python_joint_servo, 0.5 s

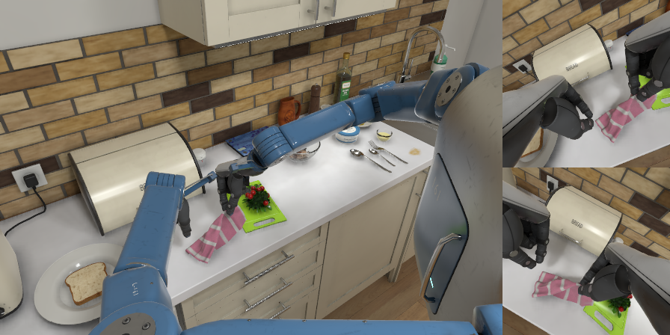R joints 21 65 -40 129 26 -83 98, 609 -370 1028, 11 20 -97, 75 -66 -5, 0, tips 21 55 178, 23 75 179, 9 64 89, -15 61 79, -31 60 72. L joints 76 6 -96 79 66 -47 42, 709 -262 1025, -19 -11 -98, -73 68 6, 0, tips 20 -54 176, 25 -75 179, 9 -61 102, -14 -58 91, -30 -56 82. Torso joints 568. Camera 370 439 1765, 16 -80 -58, -98 -19 -2
right.servo_j([0.363, 1.130, -0.694, 2.250, 0.451, -1.452, 1.717])
right.gripper.move(0.000)
right.move_thumb(0.021, 0.055, 0.178)
right.move_index(0.023, 0.075, 0.179)
right.move_middle(0.009, 0.064, 0.089)
right.move_ring(-0.015, 0.061, 0.079)
right.move_little(-0.031, 0.060, 0.072)
left.servo_j([1.332, 0.106, -1.675, 1.377, 1.147, -0.812, 0.730])
left.gripper.move(0.000)
left.move_thumb(0.020, -0.054, 0.176)
left.move_index(0.025, -0.075, 0.179)
left.move_middle(0.009, -0.061, 0.102)
left.move_ring(-0.014, -0.058, 0.091)
left.move_little(-0.030, -0.056, 0.082)
torso.move(0.568)

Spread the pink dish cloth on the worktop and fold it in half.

right.move_thumb(0.023, 0.072, 0.173)
right.move_index(0.026, 0.059, 0.174)
right.move_little(-0.030, 0.059, 0.072)
left.servo_j([1.314, 0.012, -1.655, 1.169, 1.446, -0.886, 0.158])
left.gripper.move(0.026)
left.move_thumb(0.021, -0.034, 0.176)
left.move_index(0.023, -0.100, 0.179)
left.move_middle(0.008, -0.062, 0.105)
left.move_ring(-0.014, -0.057, 0.093)
left.move_little(-0.030, -0.056, 0.084)
